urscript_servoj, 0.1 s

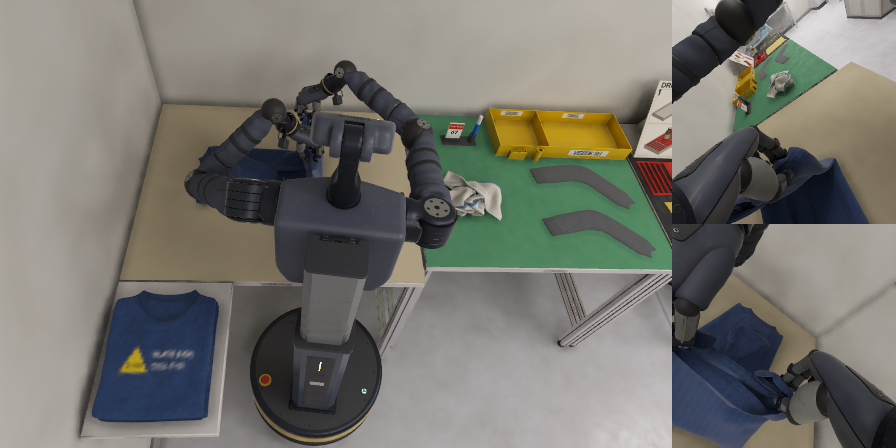R joints 83 -1 -78 51 104 -67 -47, 588 137 198, 0 3 -100, -6 100 3, 0, tips 16 41 123, 22 57 125, 4 55 125, -12 51 122, -28 52 110. L joints 39 37 -28 126 77 -94 -13, 404 111 198, 0 0 -100, -23 97 0, 3, tips 16 -42 122, 21 -59 125, 4 -61 124, -13 -57 122, -28 -57 109. Torso joints 719. Base. Camera -618 35 1338, 57 -2 -82, 8 -99 9
servoj([1.4535, -0.0133, -1.3561, 0.8985, 1.8181, -1.1692, -0.8167]) # right
rq_move(255) # right
set_thumb([0.016, 0.041, 0.123]) # right
set_index([0.022, 0.057, 0.125]) # right
set_middle([0.004, 0.055, 0.125]) # right
set_ring([-0.012, 0.051, 0.122]) # right
set_little([-0.028, 0.052, 0.110]) # right
servoj([0.6832, 0.6418, -0.4953, 2.2062, 1.3515, -1.6401, -0.2333]) # left
rq_move(248) # left
set_thumb([0.016, -0.042, 0.122]) # left
set_index([0.021, -0.059, 0.125]) # left
set_middle([0.004, -0.061, 0.124]) # left
set_ring([-0.013, -0.057, 0.122]) # left
set_little([-0.028, -0.057, 0.109]) # left
set_torso([0.719])
set_base([0.000, 0.000, 0.0000])

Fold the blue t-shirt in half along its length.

servoj([1.4502, 0.0175, -1.3557, 0.9316, 1.8108, -1.1628, -0.7956]) # right
set_thumb([0.017, 0.059, 0.115]) # right
set_index([0.020, 0.045, 0.121]) # right
set_middle([0.004, 0.050, 0.122]) # right
servoj([0.6960, 0.6232, -0.5132, 2.1953, 1.3443, -1.6421, -0.2353]) # left
rq_move(255) # left
set_thumb([0.017, -0.055, 0.116]) # left
set_index([0.021, -0.049, 0.121]) # left
set_middle([0.004, -0.056, 0.123]) # left
set_ring([-0.013, -0.056, 0.122]) # left
set_base([0.000, 0.000, 0.0053])
